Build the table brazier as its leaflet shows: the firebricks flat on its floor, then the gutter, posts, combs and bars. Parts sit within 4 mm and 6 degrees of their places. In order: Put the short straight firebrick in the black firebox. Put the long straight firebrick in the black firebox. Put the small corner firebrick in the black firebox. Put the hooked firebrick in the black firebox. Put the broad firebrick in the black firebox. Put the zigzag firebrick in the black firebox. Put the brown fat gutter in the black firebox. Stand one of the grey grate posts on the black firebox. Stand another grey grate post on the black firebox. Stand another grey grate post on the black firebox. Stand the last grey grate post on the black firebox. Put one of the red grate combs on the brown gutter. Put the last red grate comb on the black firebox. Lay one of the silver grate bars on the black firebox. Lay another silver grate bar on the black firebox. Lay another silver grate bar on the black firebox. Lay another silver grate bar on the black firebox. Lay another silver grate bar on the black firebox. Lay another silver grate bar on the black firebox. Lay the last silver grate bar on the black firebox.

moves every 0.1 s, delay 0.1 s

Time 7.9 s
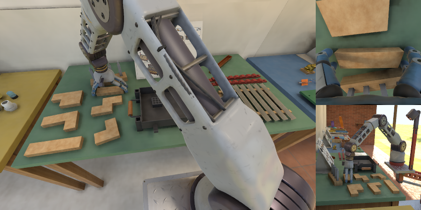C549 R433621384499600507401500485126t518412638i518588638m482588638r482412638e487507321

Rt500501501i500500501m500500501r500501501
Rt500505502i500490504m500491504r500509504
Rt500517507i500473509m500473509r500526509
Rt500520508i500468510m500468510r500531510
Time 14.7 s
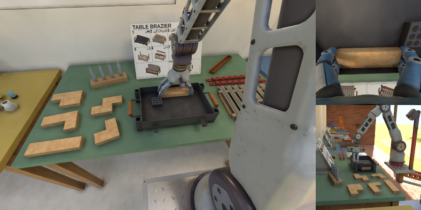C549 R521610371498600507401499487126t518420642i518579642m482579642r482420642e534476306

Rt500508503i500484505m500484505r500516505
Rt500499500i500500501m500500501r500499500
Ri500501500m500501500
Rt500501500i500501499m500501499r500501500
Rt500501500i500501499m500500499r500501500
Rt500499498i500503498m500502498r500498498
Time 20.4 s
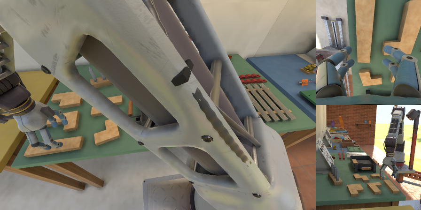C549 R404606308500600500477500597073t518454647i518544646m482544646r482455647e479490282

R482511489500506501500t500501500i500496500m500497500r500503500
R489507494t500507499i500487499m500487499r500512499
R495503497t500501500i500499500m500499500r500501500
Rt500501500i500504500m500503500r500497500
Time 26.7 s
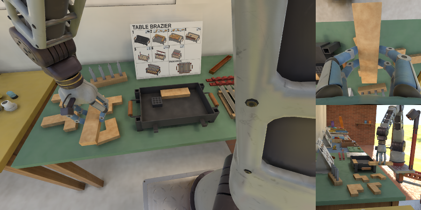C549 R444590319499600500401499483041t518472646i518529646m482529646r482472646e509472279

R522498508500481499500
R522498508500482499500
R521499507500482500500
R522500507500481500500
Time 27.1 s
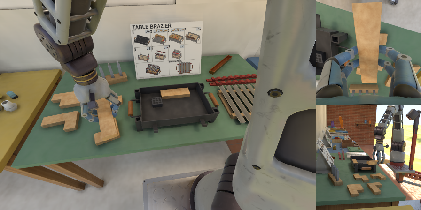C549 R453590322500600499410500457041t518472646i518529646m482529646r482472646e514471279

R521500507501481500500
R521500507501482500500
R521499507500482500500
R521498508500481500500
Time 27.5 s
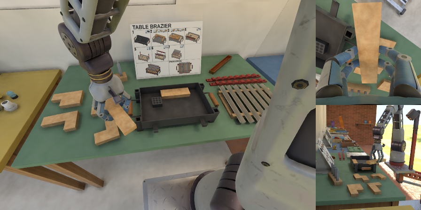C549 R462590325500600500425500434041t518472646i518529646m482529646r482472646e519469278

R522498508500481500500
R523499507500481499500
R522499508500481499500
R521499509500482500500
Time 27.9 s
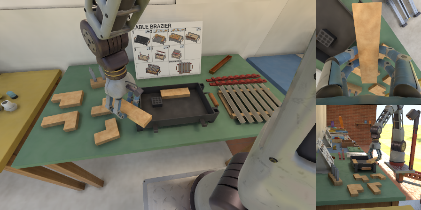C549 R471590329500600500447500416041t518472646i518529646m482529646r482472646e523468277

R521499508501482500500
R521499507501481500500
R522499507500481500500
R522499508500481500500
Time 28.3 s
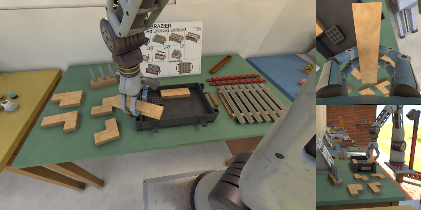C549 R480590332500600500472500404041t518472646i518529646m482529646r482472646e527467277

R522500508500481499500
R521500508500482499500
R521500508500482500500
R521500508501481500500
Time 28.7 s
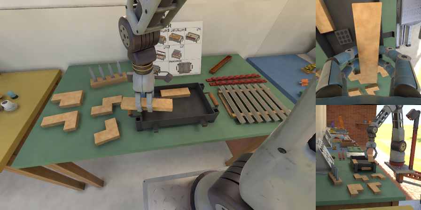C549 R489591335500600500499500400041t518472646i518529646m482529646r482472646e530467277

R522499508501481500500
R522498507500481500500
R521498506500482499500
R515498504501487499500
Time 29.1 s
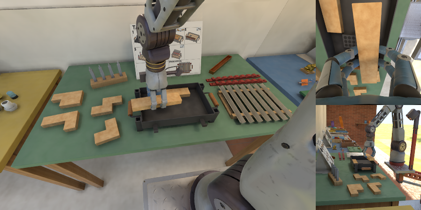C549 R499591339499600500526500404041t518472646i518529646m482529646r482472646e534466276

R507498502501493499500
hold
hold
hold
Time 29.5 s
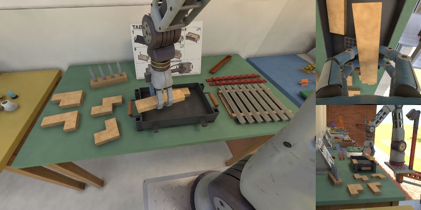C549 R502590340500600501535501406041t518472646i518529646m482529646r482472646e535466276

R502499500500502500500
R504499501500505500500
R506499503500508500500
R508499504500510500500
R512499505500513500500
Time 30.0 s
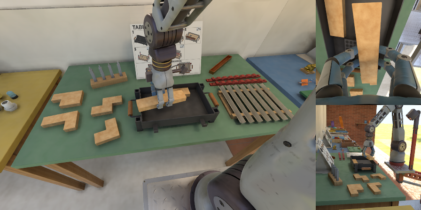C549 R503591340500600501529501404041t518472646i518529646m482529646r482472646e535466276

R515499506500516500500
R516499506500518500500
R516499506500519500500
R516499506500519499500
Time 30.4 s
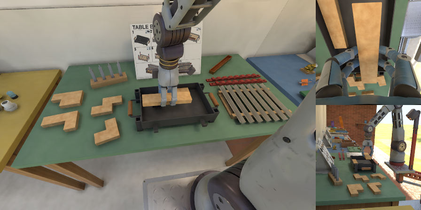C549 R509591342500600500507500400041t518472646i518529646m482529646r482472646e536466276

R516499505500518499500
R515499505500518500500
R515499505500518500500
R515499505500518500500
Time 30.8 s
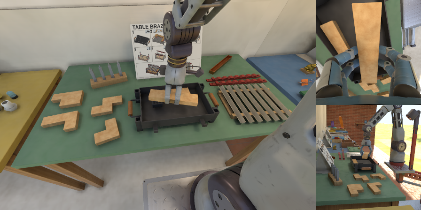C549 R515591345500600500480500402041t518472646i518529646m482529646r482472646e538466277

R516499505500518499500
R516498505500518499500
R516498505500518500500
R516498505500519500500
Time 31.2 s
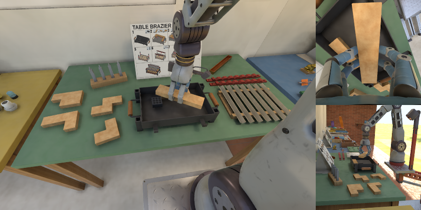C549 R522591347501600500455500411041t518472646i518529646m482529646r482472646e539466278

R517498506500519500500
R516498506500518499500
R516498506501518499500
R515499506501518500500
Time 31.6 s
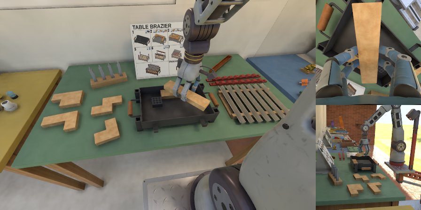C549 R529590349501600500432500426041t518472646i518529646m482529646r482472646e541466279

R516499506500518500500
R515500506500518500500
R516499506500518500500
R516499507500518500500
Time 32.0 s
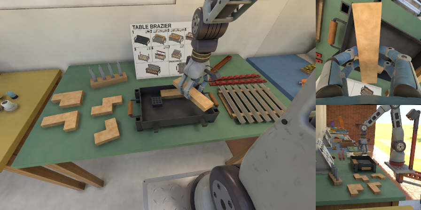C549 R536591352501600500415500447041t518472646i518529646m482529646r482472646e542467280

R517500507500518499500
R517501506500518499500
R516503506500518500500
R515508505500514500500
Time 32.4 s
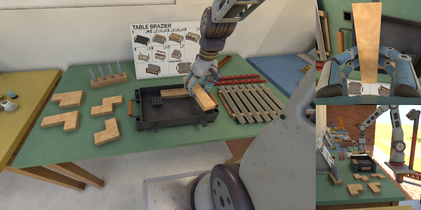C549 R543591355501600500404501471041t518472646i518529646m482529646r482472646e544467283

R513513504500510500500
R510513502
R506511501
R503505500
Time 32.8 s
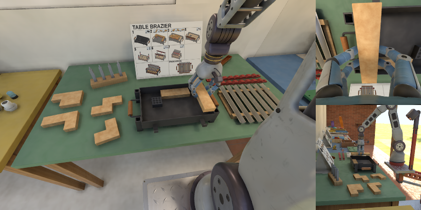C549 R548596356500600499401500487041t518472646i518529646m482529646r482472646e545469288

hold
hold
hold
R500499500
R499501500
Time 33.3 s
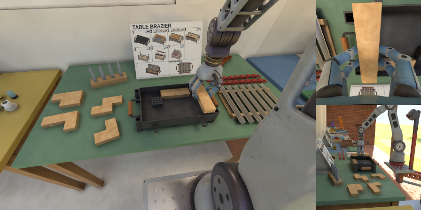C549 R549598357501600499401501487041t518472646i518529646m482529646r482472646e546469289

R499504500
R499505500
R499504500
R499504500
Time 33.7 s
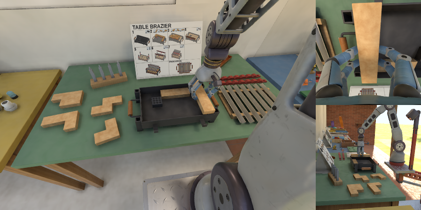C549 R549600357501600499401501487041t518472646i518529646m482529646r482472646e546470291

R500505500
R500505500
R500499500i500461483r500537485
R500498500
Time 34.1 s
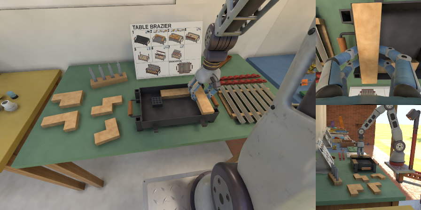C549 R548601357501600500401501487041t518472646i518529646m482529646r482472645e545470292

hold
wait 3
R501501501
R501502501500501500500
R501502501
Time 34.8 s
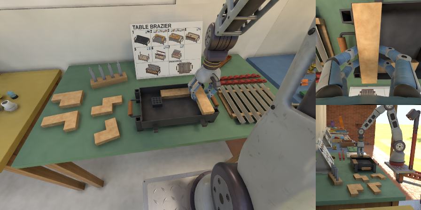C549 R549601357501600500401501487041t518472646i518529646m482529646r482472645e546470292

hold
hold
R500501500
R500500500499499500500
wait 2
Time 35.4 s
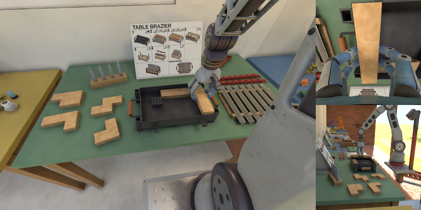C549 R549601357501600500401501487041t518472646i518529646m482529646r482472645e545470292

R500500500500500501500
hold
hold
R500501500t500520493i500469488m500469489r500529490
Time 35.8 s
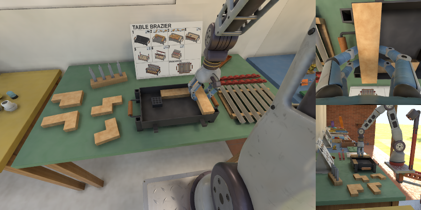C549 R549601357501600500401501487041t518472646i518529646m482529646r482472645e546470292

Rt500507498i500489498m500489498r500510498
Rt500499500i500500501m500500501r500500501
Ri500501500m500500499r500499500
Rt500499500m500499499
Rt500499500i500499499m500499499r500498500
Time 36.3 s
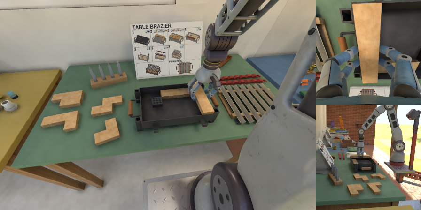C549 R549601357501600500401501487046t518470646i518532647m482533647r482472645e546470292

Rt500497500i500502500m500501500r500496501
Rt500493500i500506500m500506500r500490501
Rt500493500i500507500m500507500r500486501
Rt500495501m500506501r500491501
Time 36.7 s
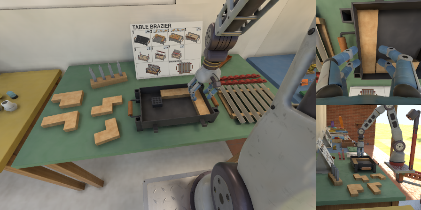C549 R549601357501600500401501487050t518467646i518533646m482533646r482468646e546470292

Rt500497501r500497501
hold
Rr500501500
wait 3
R500496500
